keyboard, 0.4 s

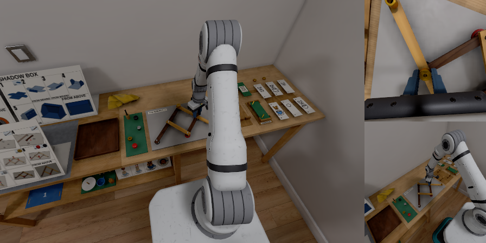R 88 749 618, 1 100 0, -79 1 -61, 24. Base. Head -14 53. Camera 803, 0 80 60, 100 0 0

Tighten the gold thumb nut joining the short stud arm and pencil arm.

> z14
